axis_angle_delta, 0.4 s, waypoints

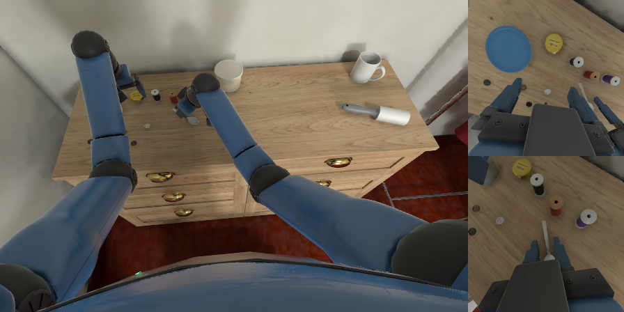R 665 123 39, 37 42 -83, 76 -65 1, 30. L 673 293 115, 23 3 -97, 25 -97 3, 94. Camera 96 -6 700, 49 -4 -87, -9 -100 0

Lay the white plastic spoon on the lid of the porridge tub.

right position: 0.0 -0.1 -1.8
left position: 0.0 0.0 0.0
